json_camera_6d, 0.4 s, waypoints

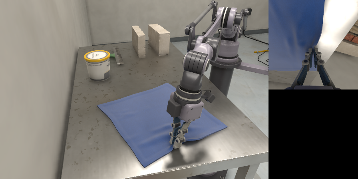R 120 146 585, -10 88 46, 47 45 -76, 4. Camera 460, -3 -85 -53
{"arm": {"position": [0.120, 0.146, 0.585], "rotation": [0.879, -0.142, 0.456, 0.467, 0.452, -0.760], "gripper": 0.004}}

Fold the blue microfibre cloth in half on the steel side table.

{"arm": {"position": [0.118, 0.145, 0.588], "rotation": [0.880, -0.136, 0.455, 0.466, 0.429, -0.774], "gripper": 0.001}}
